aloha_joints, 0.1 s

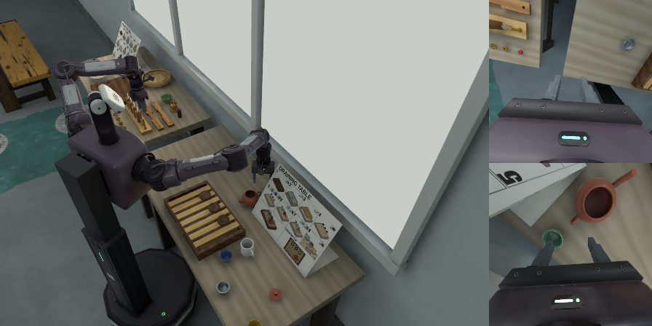R joints 105 49 -128 71 -67 18 -97, 552 -407 94, 0 0 -100, -50 87 1, 68. L joints 148 46 -137 104 -81 35 -62, 465 294 314, 0 0 -100, -28 -96 0, 37. Torso joints 730. Base. Camera -560 -1070 1440, 60 41 -69, 56 -83 -1
[2.582, 0.800, -2.398, 1.809, -1.421, 0.614, -1.087, 0.34, 1.839, 0.849, -2.241, 1.247, -1.177, 0.314, -1.693, 0.62, 0.730, 0.000, 0.000, 0.000]

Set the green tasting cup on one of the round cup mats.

[2.581, 0.802, -2.399, 1.812, -1.420, 0.612, -1.085, 0.34, 1.742, 0.776, -2.200, 1.032, -1.182, 0.353, -1.993, 0.62, 0.731, 0.000, 0.000, 0.000]
